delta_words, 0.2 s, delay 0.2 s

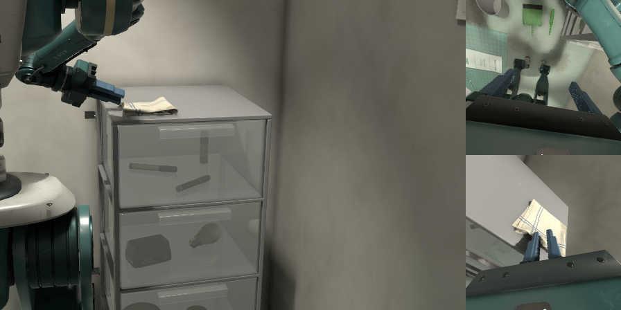R -265 313 1462, 88 35 33, 48 -74 -48, 14. L -426 97 1192, 0 100 0, 95 0 31, 110. Camera 564, 1 29 96, 100 -4 0

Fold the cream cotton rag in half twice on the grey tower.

R left 7 up 19 near 3 tipnear 9 ccw 6 tipleft 8 open 3 L right 0
